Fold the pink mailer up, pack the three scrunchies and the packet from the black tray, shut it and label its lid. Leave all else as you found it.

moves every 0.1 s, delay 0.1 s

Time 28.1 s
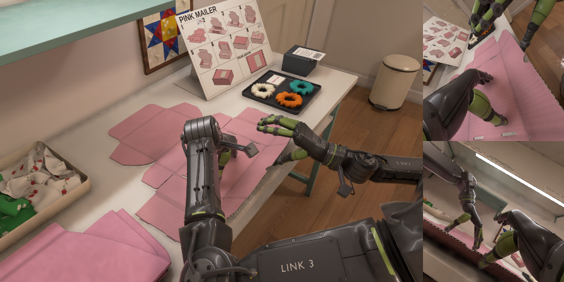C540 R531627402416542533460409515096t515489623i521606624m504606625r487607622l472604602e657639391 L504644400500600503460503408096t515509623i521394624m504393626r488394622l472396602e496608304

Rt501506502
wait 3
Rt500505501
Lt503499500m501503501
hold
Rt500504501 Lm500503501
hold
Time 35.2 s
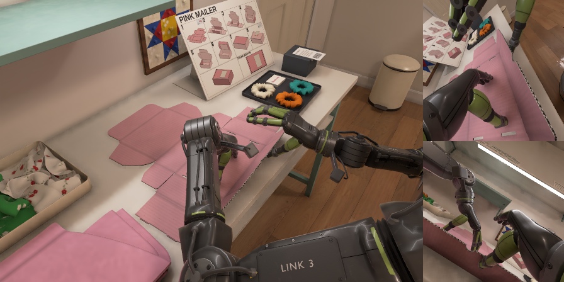C540 R525622406420551531452414518096t515488623i521606624m504606625r487607622l472604602e648639399 L504644399501600503459503409096t516509622i521394624m504394625r488394622l472396602e496608304

R487496508498500495500
R487497509499500495500
R486499509499500495500
R486500509498500496500
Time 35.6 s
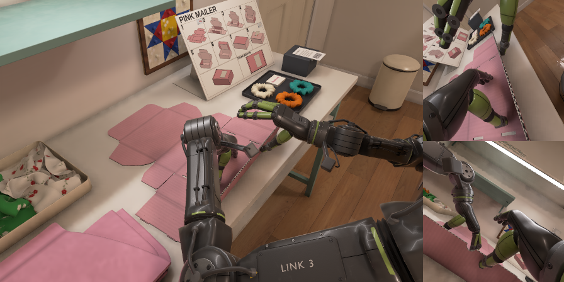C540 R521620409424557530447418521096t515488623i521606624m504606625r487607622l472604602e641637407 L504644399500600503459503409096t516509622i521394624m504394625r488394622l472396602e496608304

R486501509498500496500
R488502508499500496500
R490503506499500497500
R493503505499500498500t500504500
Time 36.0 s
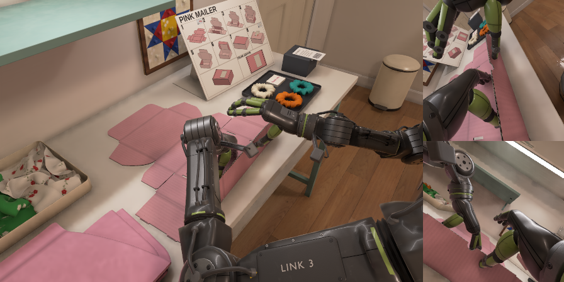C540 R515621412427563528441422523096t515489623i521606624m504606625r487607622l472604602e634635412 L504644400500600503459503409096t516509622i521394624m504394625r488394622l472396602e496608304

hold
hold
hold
hold
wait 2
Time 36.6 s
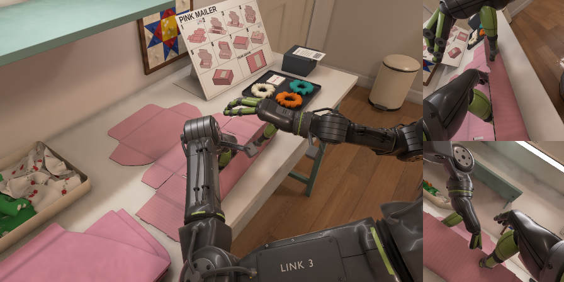C540 R514621413429565527440424523096t515490622i521606624m504606625r487607622l472604602e633635414 L504644400501600503459503409096t516509622i521394624m504394625r488394622l472396602e496608304

hold
hold
hold
Lm501503502
hold
Lt501499500
Lm501503501
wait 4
Lm501503500
hold
hold
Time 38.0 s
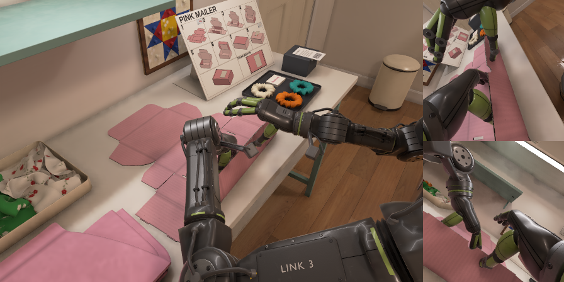C540 R514621413429565527440424523096t515490622i521606624m504606625r487607622l472604602e633635414 L504644399501600503459503409096t516509622i521394624m504394626r488394622l472396602e496608304

hold
Lt500499501
hold
hold
hold
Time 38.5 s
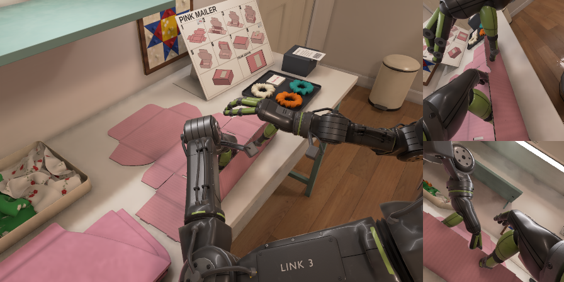C540 R514621413429565527440424523096t516490622i521606624m504606625r487607622l472604602e633635414 L504644400500600502460502409096t516509623i521394624m504394625r488394622l472396602e496608304

hold
hold
hold
Lm500503502
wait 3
R503499499 Lm501502501
R506499496501500501500
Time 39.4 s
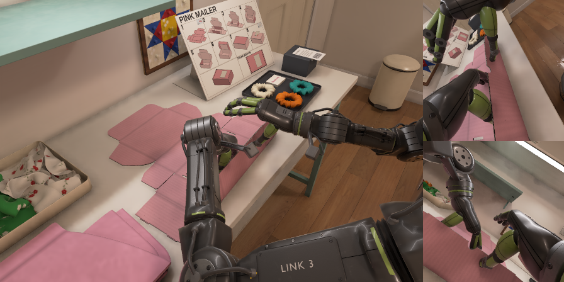C540 R514621413429565527440424523096t515490622i521606624m504606625r487607622l472604602e633635414 L504644400501600503459503409096t516509623i521394624m504394626r488394622l472396602e496608304

R510499494501500502500 Lm501502500
R513500492
R514503491
R513506491t499502501e514502495
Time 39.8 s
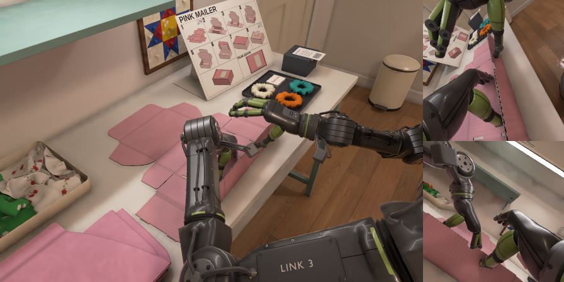C540 R517621411428563528441423523096t515490622i521606624m504606625r487607622l472604602e637636412 L504644400501600503459503409096t516509623i521394624m504394626r488394622l472396602e496608304

R510506492
R507506494 Lm501502501
Rt500501500
R501501499
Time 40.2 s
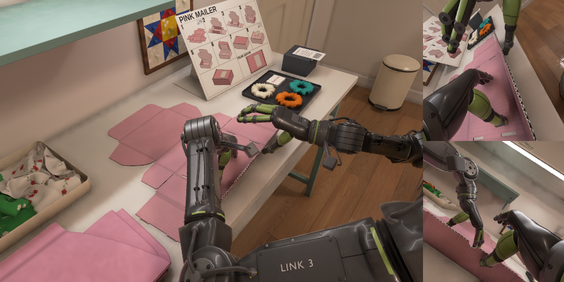C540 R522623407428563528441422523096t515491623i521606624m504606625r487607622l472604602e641637409 L504644400501600502459502409096t516509623i521394624m504394625r488394622l472396602e496608304

Lt500499500
hold
hold
Rt501501500
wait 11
Rt501501501
hold
R502500499500500501500
R507502497501500504500 Lm501502501
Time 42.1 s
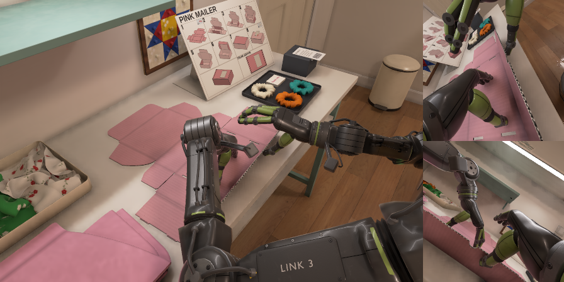C540 R523624407428563528441422523096t516491623i521606624m504606625r487607622l472604602e642637409 L504644400501600503459503409096t516509622i521394624m504394625r488394622l472396602e496608304

R511505495502500506500
R512506494503500507500t500499500
R511507494503500507500t499496500
R511507493503500508500
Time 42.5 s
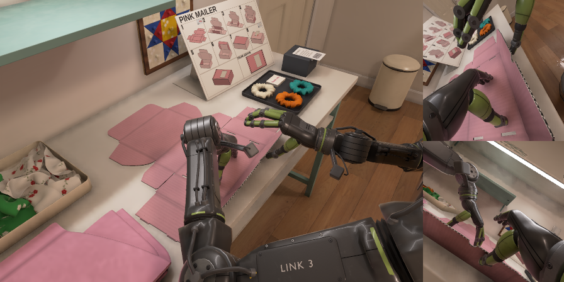C540 R526625405423557529447418520096t516492623i521606624m504606625r487607622l472604602e649638402 L504644400501600503460503409096t516509622i521394624m504394625r488394622l472396602e496608304

R509506495503500507500t499497500 Lt499499500
R505503497
hold
hold
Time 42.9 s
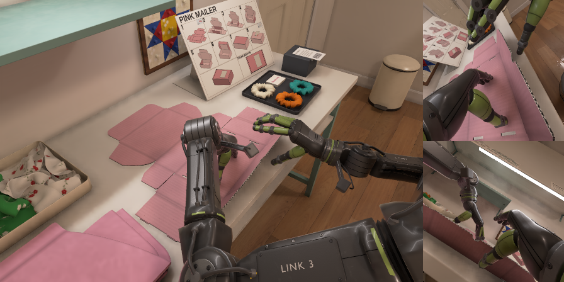C540 R530627403418548531455413517096t515487623i521606624m504606625r487607622l472604602e655639390 L504644399501600503460503409096t516509622i521394624m504393625r488394622l472396602e496608304

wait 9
Lm501503500
hold
hold
Lm501503501
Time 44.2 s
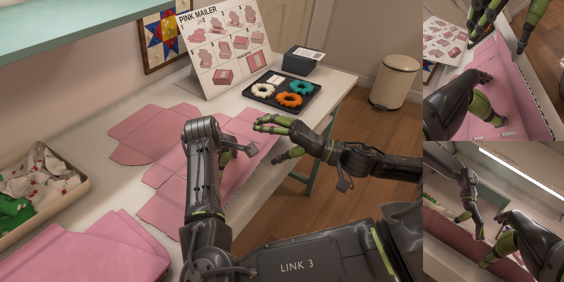C540 R530627403418549531455413517096t515488623i521606624m504606625r487607622l472604602e655639391 L504644399500600502460502409096t516509622i521394624m504393625r488394622l472396602e496608304

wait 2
R500499503500501500500 L501503498
R501498506499503499500 L501498497
R502496510499505498500 L501494498
R503494512499506498500 L499492501500502500500t500502501
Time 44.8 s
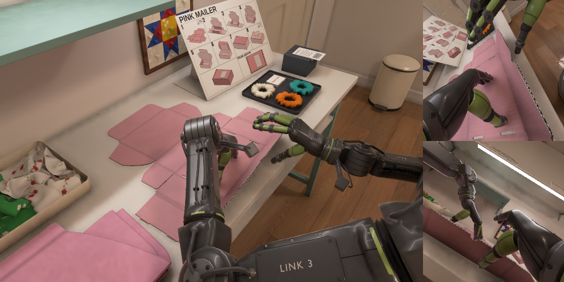C540 R530627404419549533454413519096t515488623i521606624m504606625r487607622l472604602e655639391 L504644399501600502459502409096t515509622i521394624m504394625r488394622l472396602e496608304

R504493513499507499500 L491493508500504500500t500503501m500499500
R504494512500507498500 L483496516500506500500t500503500m499498499
R503496510500506498500 L480497520500506500500
R503497507499504499500 L481498520500506500500
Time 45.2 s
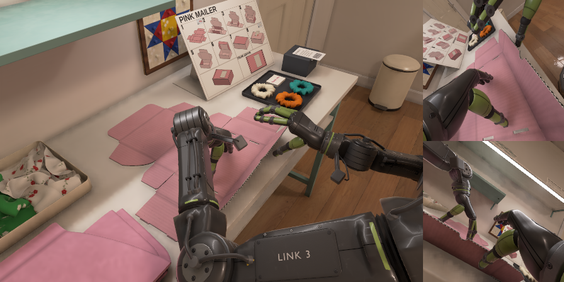C540 R532625410425552540454415524096t515488623i521606624m504606625r487607622l472604602e653640391 L499642403501600501453502412096t515512623i521394624m504395625r488394622l472396602e495605308

R502498503 L488499513500504500500m500499500
L496501505500502501500
L499505500
L500508499
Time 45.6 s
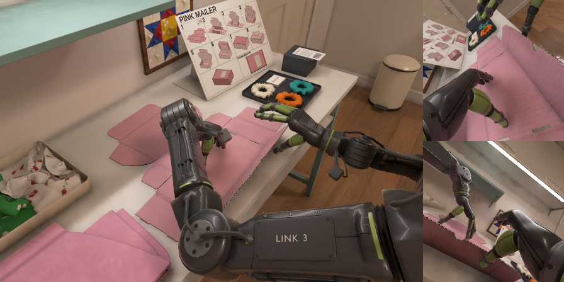C540 R532624412426553542454415527096t515488623i521606624m504606625r487607622l472604602e653640391 L494642408501600501449501414096t515512623i521394624m504394625r488394622l472396602e496603317

L501510500
L501508501
hold
L501507499499500500500
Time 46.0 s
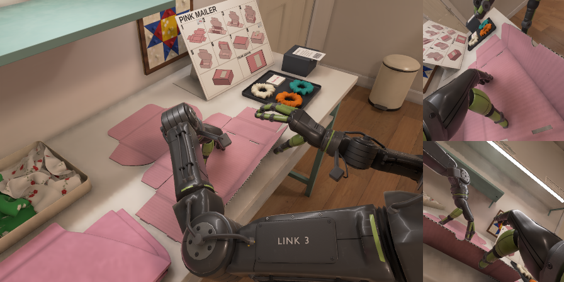C540 R532624412426553542454415526096t515488623i521606624m504606625r487607622l472604602e653640391 L494645409501600503449503414096t515513622i521394624m505395624r488394622l472396602e496604317

R500500501 Lm499498501
Re500499503 Lt500498501
hold
Lm499497501
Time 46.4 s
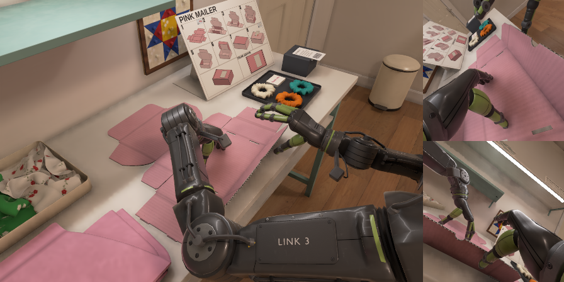C540 R532624412426553542454415526096t515488623i521606624m504606625r487607622l472604602e653640392 L494645409501600503449503414096t515514622i521394624m504395625r488394622l472396602e497604316

Lt500497501
R497497503500500499500 Lm499496501
R494495504499501498500
R492493506498500497500 Lt500496501
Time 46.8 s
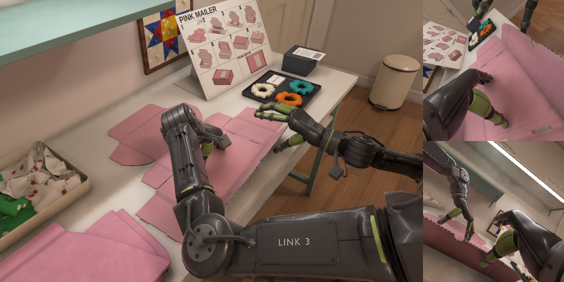C540 R532623412427554542453416527096t515488623i521606624m504606625r487607622l472604602e652640393 L494644408501600504449504414096t515513623i521394624m504395626r488394622l472396602e496604316

R490493506498500496500 Lm499496500
R488493508498500496500
R488495509497500496500
R487497509497500495500t500502501
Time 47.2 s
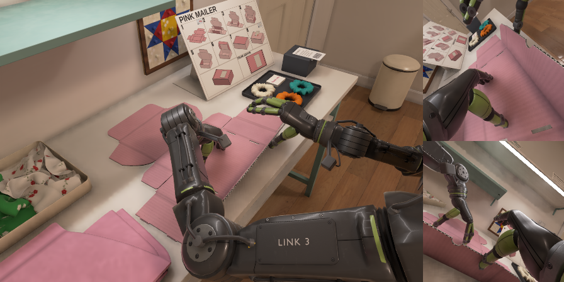C540 R527621415430559540449419530096t515486622i521606624m504606625r487607622l472604602e645640398 L494644408501600504449504414096t515513623i521394624m504393626r488394622l472396602e496604316

R486498509497500495500
R486498510498500496500t500503501
R487499510498500496500 Lt500496501m499497499
R487501510497500496500t501504501
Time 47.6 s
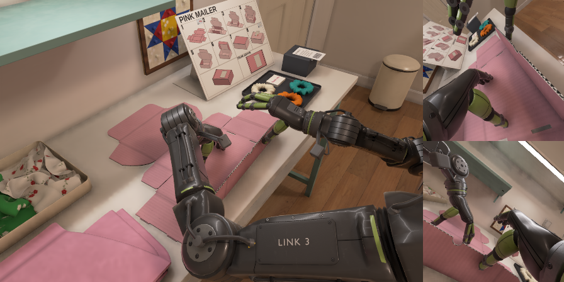C540 R522620418434565538444424532096t515486622i521606624m504606625r487607622l472604602e637639404 L494644408501600504449504414096t515513623i521394624m504393626r488394622l472396602e496604316

R487503510497500496500t501505502e484495513 Lm499499500
R487504510498500496500 Lt501495502
R487506509498500496500t501506502 Lm500501501
R487507509498500496500
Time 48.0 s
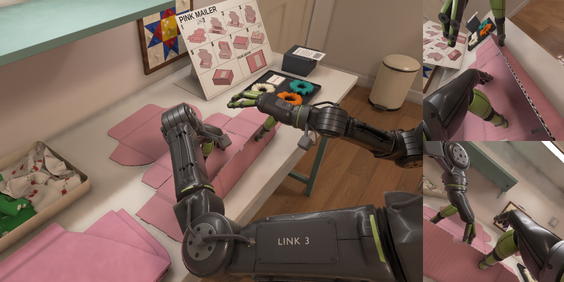C540 R516622422439571535438430535096t515486623i521606624m504606625r487607622l472604602e631637410 L494645409501600503449503414096t515513623i521394624m503391625r488394622l472396602e496604316

R488507509498500496500 Lt501495502m500501501
R489508508497500496500t500504501 Lm500502501
R490509507497500496500
R492508506498500497500
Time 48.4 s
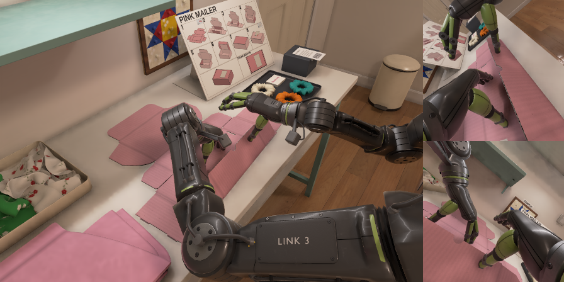C540 R512626425444577532433436538096t515488623i521606624m504606625r487607622l472604602e625635412 L494645409501600503449503414096t515513623i521394624m504392625r488394622l472396602e496604316

R494507505499500498500 Lm500503501
R497506503t500505502 Lt501494502
Lm500504501
R499504502t500506502 Lm501504501
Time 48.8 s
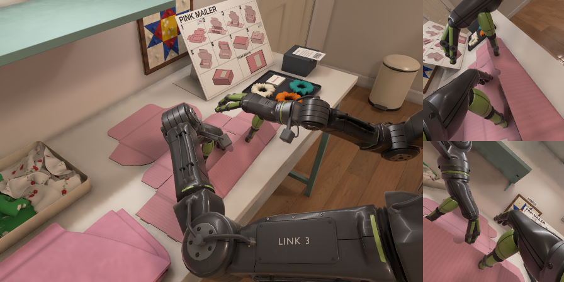C540 R510627426447579530431439539096t515487623i521606624m504606625r487607622l472604602e622634414 L494645409501600503449503414096t515513623i521394624m503392625r488394622l472396602e496604316

hold
R499503502 Lm501505501
R502499500502500502500
R507494497502500503500
R513489493503500505500 Lm501506502
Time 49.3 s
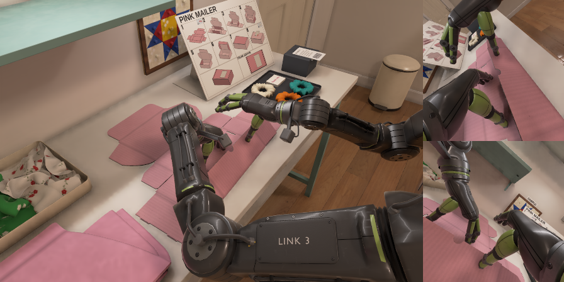C540 R511627426447579530431439539096t515488623i521606624m504606625r487607622l472604602e623634413 L494645409501600503449503414096t515513623i521394624m504392625r488394622l472396602e496604317

R518487490503500506500
R521489487503500506500
R522493485503500505500e523505491 Lt500493502m500506502
R523498484503500505500 Lm500507501
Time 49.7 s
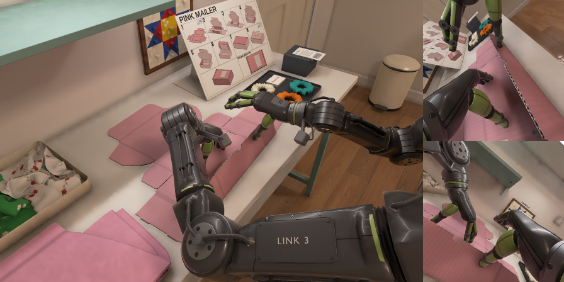C540 R517622422442574533435433537096t516490624i521606624m504606625r487607622l472604602e629636411 L494645409501600503449503414096t516513623i521394624m504392625r488394622l472396602e496604316

R522501484503500505500t499501500
R519504486503500504500
R514505490502500503500t500497499
R507503495t500496499 Lm500507502
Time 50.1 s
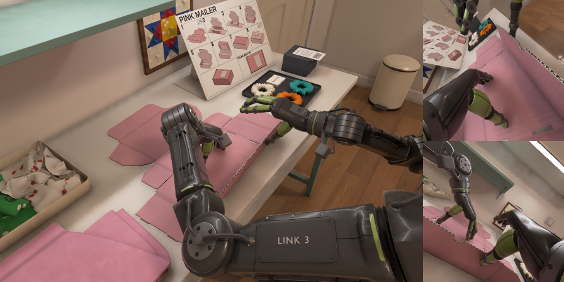C540 R526622416437569536440428534096t515492624i521606624m504606625r487607622l472604602e639638405 L494645409501600503449503414096t515513623i521394624m504393625r488394622l472396602e497604317

Lt500492502
Lm501508502
hold
L500506498
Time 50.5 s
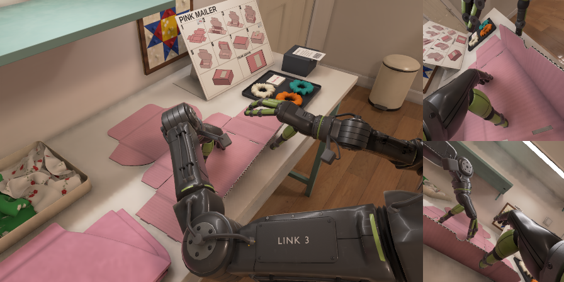C540 R528623414436568536441427534096t515488623i521606624m504606625r487607622l472604602e642639403 L494644409501600503449503414096t515512623i521394624m504393625r488394622l472396602e497604317

L500498497
L500487497m500509502
L499474497
L499464497t500503499m500496499
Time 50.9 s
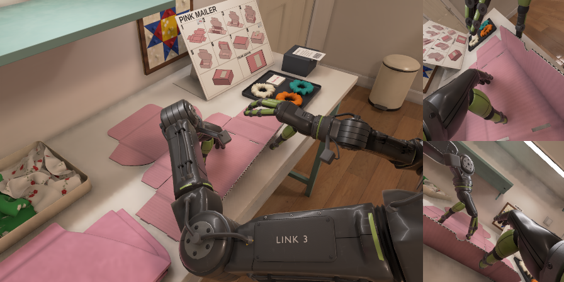C540 R527623415436568536441427534096t515488623i521606624m504606625r487607622l472604602e642639403 L494643408501600502449502414095t515506624i521394624m505400627r488394622l472396602e496603316

L499466495498498499500t500506498m500493498
L498472493496496497500
L497477490494492494500
L496480489492489491500t500502500
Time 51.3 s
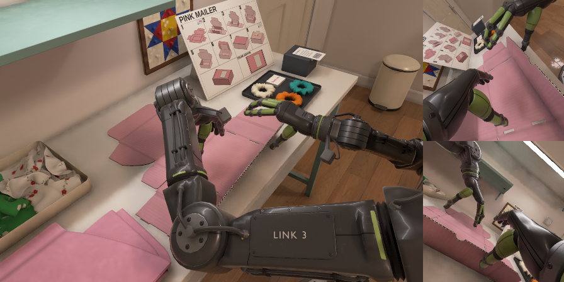C540 R528623415436568536441427534096t515488623i521606624m504606625r487607622l472604602e642639403 L493628406504600498453500412096t515511623i521394624m504394625r488394622l472396602e493598316

L495481487491487491500
L495482485491487491500
L495483483491487490500e493489493
L495484482490487490500
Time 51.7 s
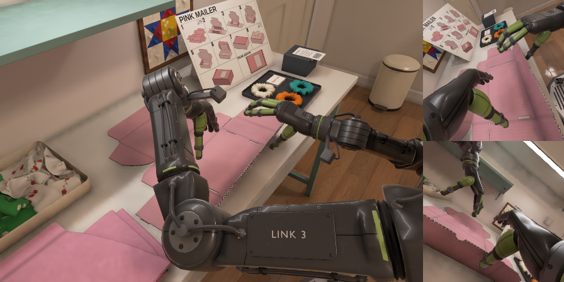C540 R527623415436568536441427534096t515488623i521606624m504606625r487607622l472604602e642639403 L491621400517598489468495406096t515513623i521394624m504394625r488394622l472396602e491594315

L496486480490488491500
L496486479491488491500
L495487479491487491500
L495487479490487491500
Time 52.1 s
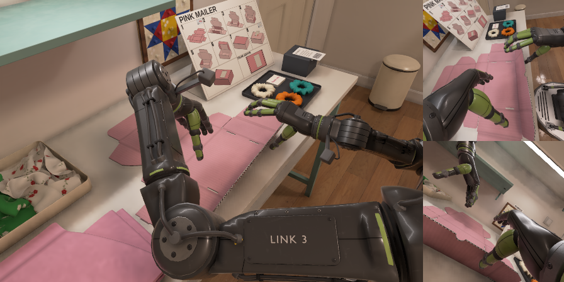C540 R527623415436568536441427534096t515488623i521606624m504606625r487607622l472604602e642639403 L489614391536591479487483402096t515512623i521394624m504394625r488394622l472396602e488590310

L495488479490488491500
L495488480491488490500
L495490481491487490500
L496492481491487491500
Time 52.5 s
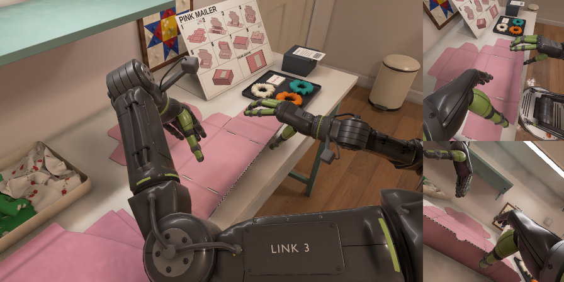C540 R527623414436568536441427534096t515488623i521606624m504606625r487607622l472604602e642639403 L488609382553581476502470405096t515512623i521394624m504394625r488394622l472396602e487588305

L496493482491488491500
L496493484490488491500
L496494486490487491500
L497494488491487490500
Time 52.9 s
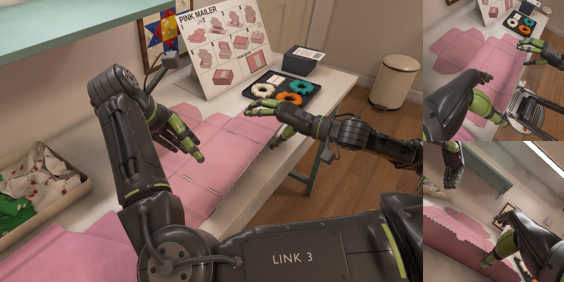C540 R527623414436568536441427534096t515488623i521606624m504606625r487607622l472604602e642639403 L486606374568570476515456412096t515512623i521394624m504394625r488394622l472396602e486587300

L497495490492487490500
L497496493494488489500
L495497494495488489500
L493496495497487488500
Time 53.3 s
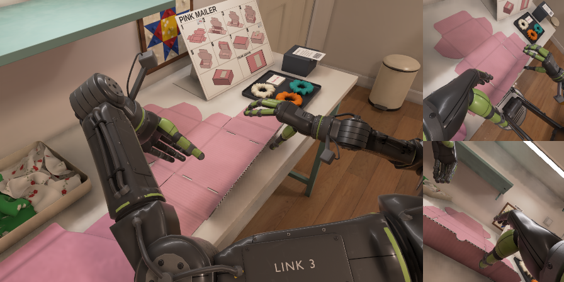C540 R527623414436568536441427534096t515488623i521606624m504606625r487607622l472604602e642639403 L485604371580557483522445420096t515512623i521394624m504394625r488394622l472396602e486587297

L491495497498486488500
L489496498498487488500
L487497499497487488500
L486497500497487487500
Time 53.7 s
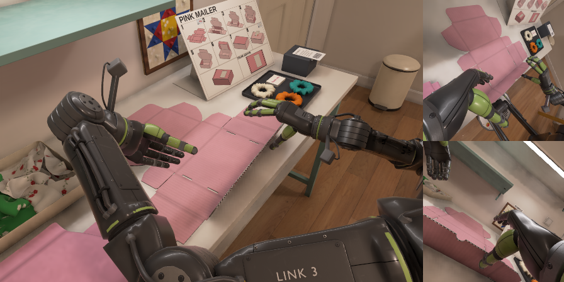C540 R527623414436568536441427534096t515488623i521606624m504606625r487607622l472604602e642639403 L481602370591541498527437427096t515512623i521394624m504394625r488394622l472396602e486588294

L486498500498487488500
Rr500498500l500498501 L486498500498487488500
R499502499497499499500t500506502i500497501m500498500 L485498500498486488500
R497504498493497496500t500504501i500496501m500495500r500496500l500497501 L485499501498486488500
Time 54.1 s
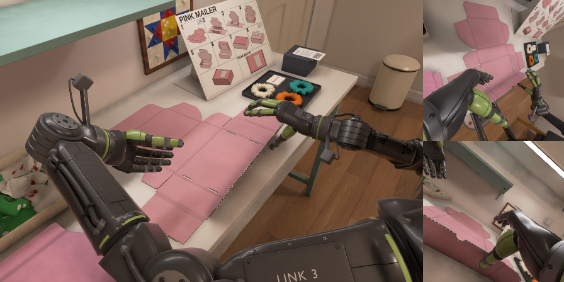C540 R527623414436568536441427534096t515488623i521606624m504606625r488605622l472603603e642639403 L473601371596521517527428436096t515512623i521394624m504394625r488394622l472396602e486589294

R495507497488496494500t500504501i500496501m500495500r500495500 L485500501497487488500
R494509495485495492500t500505500i500494500m500490500r500490500l500495503e487494516 L486499500497487488500
R494510492484494492500t500505500i500495500m500495500r500495500l500494503 L487499500498487487500
R495509489484494493500t500510500i500490500m500491500r500491500l501490505 L487500500498488487500
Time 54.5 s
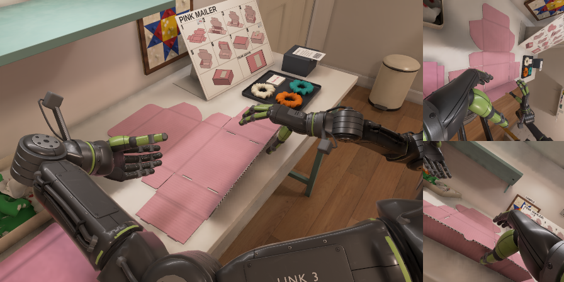C540 R524628412442579518432440542088t515495624i521598626m504597625r488597622l472599605e638637408 L466600372593505536526421445096t515512623i521394624m504394625r488394622l472396602e487590293

R496509487484495495500t500512500i500488500m500488500r500488500l501494503 L488502500497488487500
R497509485483495497500t500512500i500488500m500488500r500488500l500486502 L488502500497488487500
R497510484482495498500t500511500i500489500m500488500r500488500l500486501 L487503500497488486500
R498509483482496498500t500511500i500488500m500488500r500488500l500489500 L487503501497488486500e500501498
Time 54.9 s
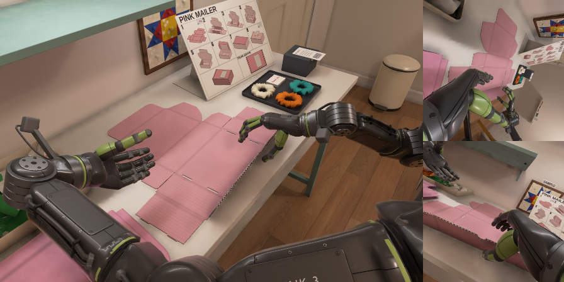C540 R522632405447584493424457549061t515509624i521584625m504585625r488584622l473584610e635636410 L460601372584488552518414452096t515512623i521394624m504394625r488394622l472396602e487592292

R499507484485496498500t500510500i500488500m500488500r500488500l500491500 L486505501497488487500
R500505487489497498500t500509500i500495500m500495500r500495500l500495500 L486505501497488487500
R501502493t500508500i500495500m500495500r500495500l500496500 L486505502497488486500
Rt500503500l500498500 L486505502497489486500
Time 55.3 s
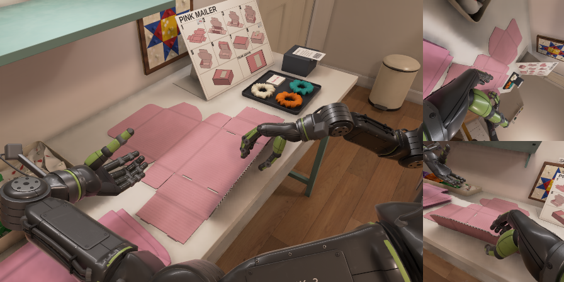C540 R522636398450583474421469553037t515520625i521573626m504573625r488572622l472573609e634637410 L453603373570475567508409458096t515512623i521394624m504394625r488394622l472396602e488593292

R501499500i500498500m500499500r500498500 L486506501497489487500
Rt501506498i500495499m500498499 L486507501497488487500
Rt500501500i500499500m500499500 L485507502497488487500
Rt500504500i500498500 L485507503497488487500
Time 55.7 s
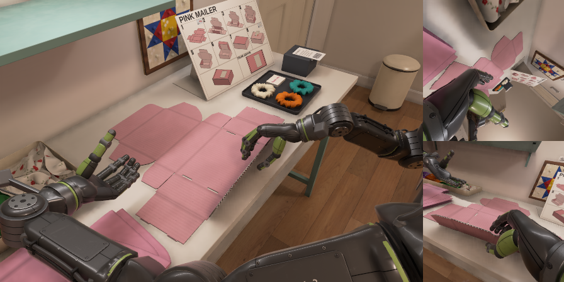C540 R522636398450583474421469553028t515526624i521568625m504570625r488570622l472572609e634637409 L445606374551466579496407463096t515512623i521394624m504394625r488394622l472396602e488594292

Rt500498500i500502500 L488505503497490489500
Rt500499500i500501500 L492503502498493492500
L496500501499496496500
hold
